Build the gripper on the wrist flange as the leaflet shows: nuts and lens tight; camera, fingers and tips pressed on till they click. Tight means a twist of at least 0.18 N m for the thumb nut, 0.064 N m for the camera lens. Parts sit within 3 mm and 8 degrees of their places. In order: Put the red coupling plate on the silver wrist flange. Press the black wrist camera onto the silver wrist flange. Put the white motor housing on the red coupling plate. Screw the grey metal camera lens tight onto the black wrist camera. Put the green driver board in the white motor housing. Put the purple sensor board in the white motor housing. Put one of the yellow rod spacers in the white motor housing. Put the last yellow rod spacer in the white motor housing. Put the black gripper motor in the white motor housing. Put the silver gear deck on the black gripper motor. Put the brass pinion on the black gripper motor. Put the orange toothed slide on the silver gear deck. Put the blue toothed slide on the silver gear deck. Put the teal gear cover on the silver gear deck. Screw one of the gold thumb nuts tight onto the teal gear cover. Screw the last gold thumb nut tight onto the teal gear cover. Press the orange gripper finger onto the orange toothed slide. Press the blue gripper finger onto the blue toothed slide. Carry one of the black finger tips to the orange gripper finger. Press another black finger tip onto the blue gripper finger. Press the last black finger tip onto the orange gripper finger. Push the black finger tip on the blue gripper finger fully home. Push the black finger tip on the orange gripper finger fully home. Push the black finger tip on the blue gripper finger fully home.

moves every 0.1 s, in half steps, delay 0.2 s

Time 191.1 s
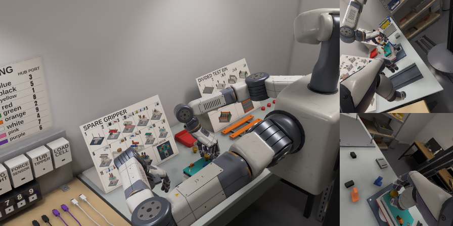C530 R543732568500600500596500471025t515526625i523565625m507567625r490540566l478540559e592660586 L492722497500600500434500425067t515494624i524412626m507412626r490460566l478461559e496661405

Ri500494500m500496501
Ri500500499m500495500
R498502500t500506499i500497499m500499499
Rt501512497i499495498m499497498r500500498l501500499
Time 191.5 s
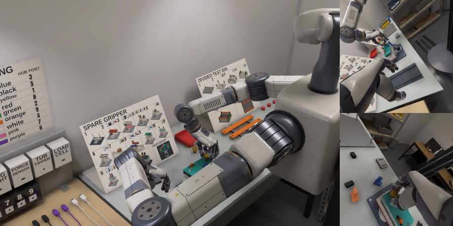C530 R543731568500600500596499471022t515525625i524561626m507562625r490540566l478540559e592660586 L492722497500600500434500425067t515494624i524412626m507412626r490460566l478461559e496661405

Rt501514496i499493498r500500497l501500497
Rt501511497m499495498
R500500500500526502500t501511498i499492498m500494498r500500497
R500500498500570502500r500500497l500500498
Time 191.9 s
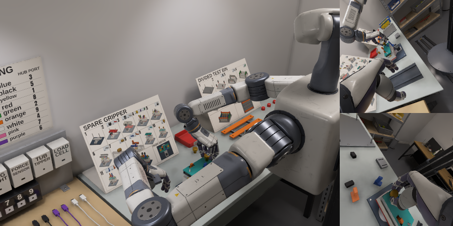C530 R543732568500600500596499471019t515528624i524561626m506562625r490540564l479540557e592661586 L492722498500600500434500425067t515494624i524412626m507412626r490460566l478461559e496661405

R500502500500608502500l500500498e555520536
R500502500500622500500t501512497r500500497l500501498
R498502500500626500500t501513496i498492497r500500497l500501498
R498502500500628500500t502515496m500493497l500501498e600520549
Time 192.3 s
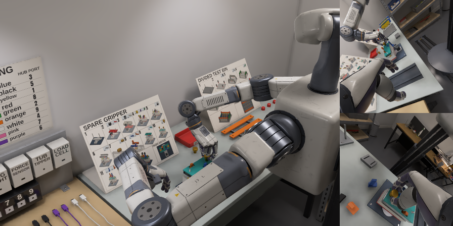C530 R543732568500600500572500430018t515528625i524560626m506562625r490540561l479540555e597663589 L492722497500600500434500425067t515494624i524412626m507412626r490460566l478461559e496661405

R498502500500628500500t503516496i498491497r500501497l500501498
R498502502500628502500l500501498
R498502502500624502500e613506536
R500502502500616502500r500501499
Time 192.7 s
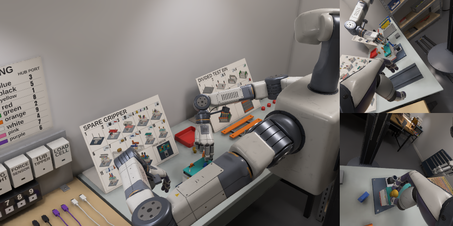C530 R543732568501600501497501400018t514528624i524560625m507561625r490541558l478541552e615666598 L492722497500600500434500425067t515494624i524412626m507412626r490460566l478461559e496661405

R500502502500608502500
R500502502500602502500
R500502500500596502500r499501499e560526496
R500502500500596502500e557570472
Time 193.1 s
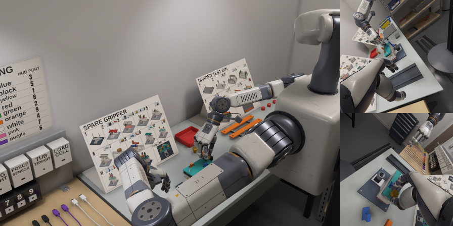C530 R542732568501600500430501429018t514528624i525560626m507562625r490542557l478542551e633667603 L492722497500600500434500425067t515494624i524412626m507412626r490460566l478461559e496661405

R500502500500602500500e550610444
R500502502502610500500t506516495r500501500e530612433
R500502502502620500500
R500502502502626500500t507515496m499491496
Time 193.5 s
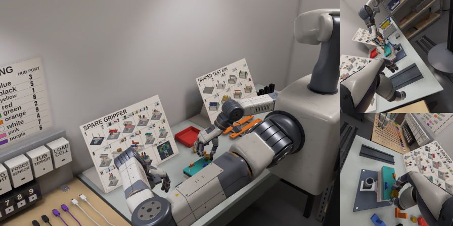C530 R542732568500600499401500485018t512528624i524559625m507562625r490542556l478542551e644677599 L492722498500600500434500425067t515494624i524412626m507412626r490460566l478461559e496661405

R500502504502630500500
R502502504502628498500e429570418
R502502502502630498500t508515496
R502502502502620498500
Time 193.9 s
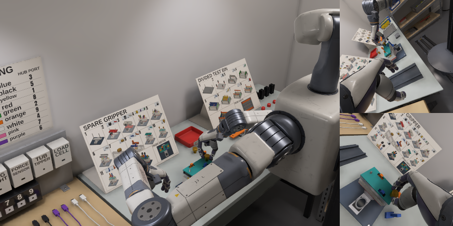C530 R542732568499600499420500560017t512528624i525559625m506562625r490543556l478542551e641694586 L492722497500600500434500425067t515494624i524412626m507412626r490460566l478461559e496661405

R502500498502580498500t510516496i497490497m500494498
hold
hold
hold
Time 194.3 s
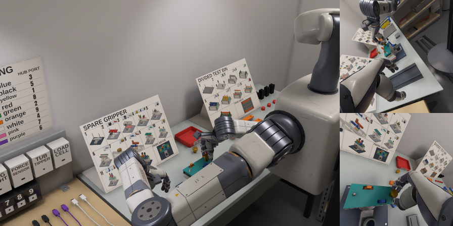C530 R543732569499600500473500596017t512528624i525560626m506560624r490543556l478542551e627704571 L492722497500600500434500425067t515494624i524412626m507412626r490460566l478461559e496661405

Rt507511497i498492497m500496498
Rt502503499i499498499m500499499
Rt500499500i500501500m500501500
Rt500497500i500503500m500503500
Rt500495500i500506500m500505500
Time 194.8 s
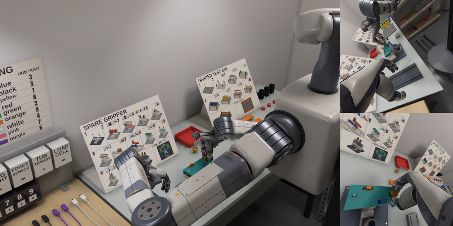C530 R543732569500600500474500597018t513528624i525561626m506561625r490543556l478542551e626704570 L492722498500600500434500425067t515494624i524412626m507412626r490460566l478461559e496661405

Rt501491500i500512499m500510500r500500503l500500503
Rt501496500i499509499r500500504l500499504
Rt501499500i499504499m500505500r500496505l501498506
R500500500500492500500t501502500i499500500r500498505l501499503e506494514
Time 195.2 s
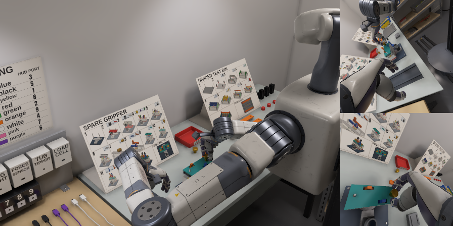C530 R542732568500600500474500597030t513523624i525568626m506567625r490543557l478542551e626704570 L492722497500600500434500425067t515494624i524412626m507412626r490460566l478461559e496661405

R498502500500454500500i500499500r500500503e533482541
R498500502500416500500r500501503l500500502
R502502502500392500500r500500502
R502500500498386500500
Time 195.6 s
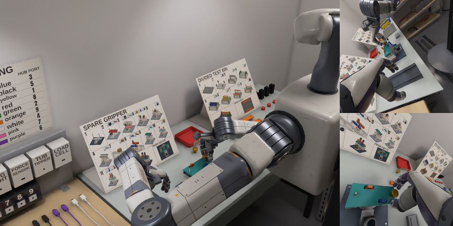C530 R542732568500600500465500594035t515522624i524572625m506572625r490541563l479540557e628703573 L492722497500600500434500425067t515494624i524412626m507412626r490460566l478461559e496661405

R502500500498384500500r500499501e568432578
R500498500498382500500r500499501l500499501
R500498500498386502500
R500498500498390502500r500500501
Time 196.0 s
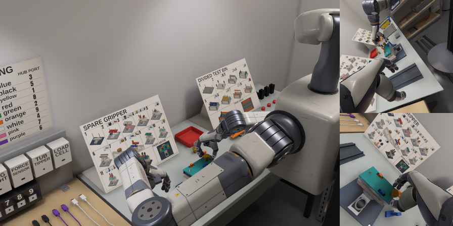C530 R542732568501600500412501548035t515522624i524572625m506572625r490541565l478540558e641694587 L492722498500600500434500425067t515494624i524412626m507412626r490460566l478461559e496661405

R502498502498394502500e490422552
R500498502498400502500l501500500
R498500502498424502500
hold
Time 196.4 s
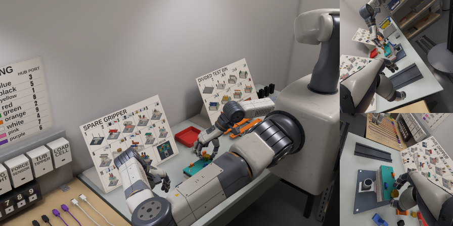C530 R542732568501600501403501477035t515522624i524572625m506572625r490540566l478539559e644679598 L492722497500600500434500425067t515494624i524412626m507412626r490460566l478461559e496661405

R500502500498486500500
hold
hold
hold
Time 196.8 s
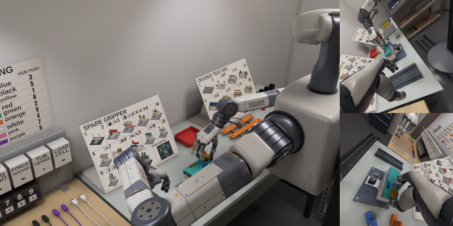C530 R542732568500600500416500446035t515522624i524572625m506572625r490540566l479539559e641674600 L492722498500600500434500425067t515494624i524412626m507412626r490460566l478461559e496661405

hold
Rt500504500i500496500m500496500
R502500498
Rt500504500i500496500
Rt500504500i500496500m500496500
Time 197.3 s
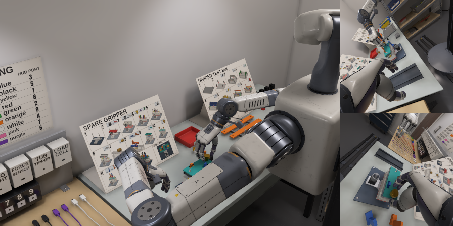C530 R542732568500600500416500446034t515523624i524571625m506571625r490540566l479539559e640674600 L492722498500600500434500425067t515494624i524412626m507412626r490460566l478461559e496661405

Rt500504500i500496500
R500500500500502500500t500504500i500496500m500496500
R500500500500512500500t500499500i500496500m500496500
R500500500500522500500i500496500m500496501
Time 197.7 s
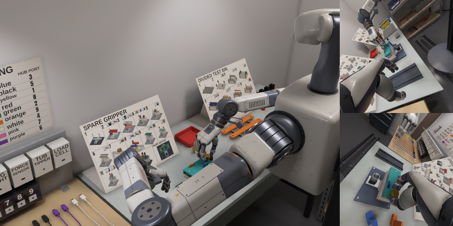C530 R542732568500600500416500446024t515527624i524566625m506566625r490540566l479539559e641675600 L492722497500600500434500425067t515494624i524412626m507412626r490460566l478461559e496661405

R500500500500528500500i500495500m500501500
R500500500500530500500t501509498i499497499m500498499r500500499
R500500502500532500500t502523494i498492497m499491496r500500497l500500498
R500500502500532500500t503527491i498489496m499488495
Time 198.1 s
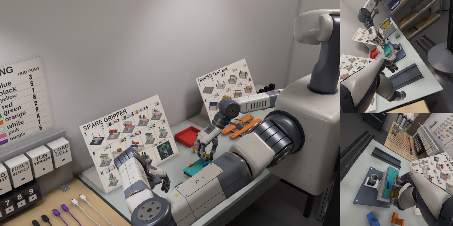C530 R542732568500600500410500455022t515526624i524562626m506564626r490540566l479539559e642675600 L492722497500600500434500425067t515494624i524412626m507412626r490460566l478461559e496661405

R500500502500532500500i498489496r500500497l501500497
R498500502502530500500t504527490i498487495m500487494r500500497
R498500502502530500500t506530488i497486494m500485493r500500497l501501498
R498500504502530500500t507533485i497485493m499483492r500500497l500500498
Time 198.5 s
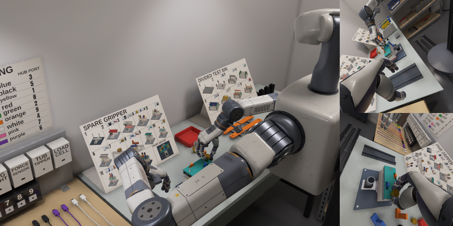C530 R543732568500600499403500475017t513530624i524561625m506564625r490540563l479539557e644678599 L492722497500600500434500425067t515494624i524412626m507412626r490460566l478461559e496661405

R498500504500530500500t508533485i497486494m499483492r500500497l500500498
R498500504500532500500t509533485l500500498
R498500506500532500500t511533486r500501497l500501498
R498500504502532500500
